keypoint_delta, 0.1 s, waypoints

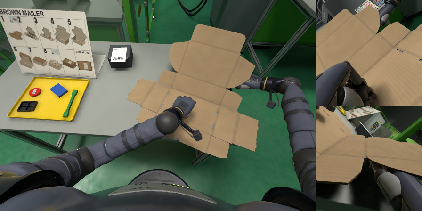R 368 568 459, -29 89 36, -81 -42 40, 28, tips 56 104 74, 27 143 97, 4 150 106, -17 145 97, -40 123 85. L 134 560 314, 19 94 27, -55 33 -77, 0, tips 21 -43 80, 18 -44 123, 6 -44 74, -10 -40 66, -22 -39 60. Camera 1374, 0 85 53, 100 0 0

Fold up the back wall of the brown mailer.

R491512490495499502502503498t501500500i500501499m500503496r500500500l500499501 L509499507475508469475514471t501498501i499499500m500500501r500500500l500500501
